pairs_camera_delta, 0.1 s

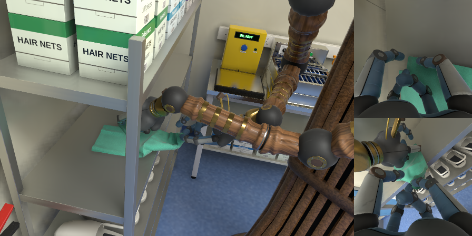R 28 58 971, -93 21 31, 34 83 44, 0, tips 0 -45 179, 9 0 177, 0 -26 113, -10 0 179. L -175 15 1052, -60 24 76, 79 2 61, 33, tips 0 26 179, 44 0 179, 0 -27 179, 26 0 114. Camera 1571, 12 -84 -54

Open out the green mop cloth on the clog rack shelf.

R: position x=+0 y=+0 z=+0 thumb thumb_x=+0 thumb_y=+0 thumb_z=+0 index index_x=-6 index_y=+0 index_z=-3 middle middle_x=+0 middle_y=+0 middle_z=+1 ring ring_x=+5 ring_y=+0 ring_z=-3 | L: position x=-2 y=-1 z=+4 rotation rx=+0.1 ry=+5.3 rz=+1.1 grip=+3 thumb thumb_x=+0 thumb_y=+3 thumb_z=+1 index index_x=+0 index_y=+0 index_z=+0 middle middle_x=+0 middle_y=+0 middle_z=+0 ring ring_x=+0 ring_y=+0 ring_z=+0
